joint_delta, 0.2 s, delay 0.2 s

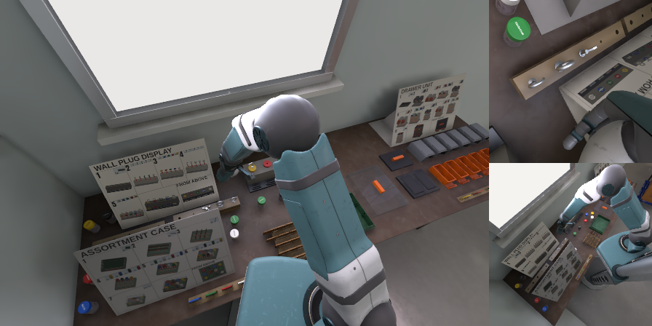R joints -42 44 107 10 -92, 476 331 150, 61 -26 -75, -41 71 -58, 14, tips 15 26 125, 15 68 125, 7 44 75. Torso joints 768. Base. Camera 11 189 910, 56 12 -82, 21 -98 0

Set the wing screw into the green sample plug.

R449533420698301500t500500500i499500500m500500500 B500500500
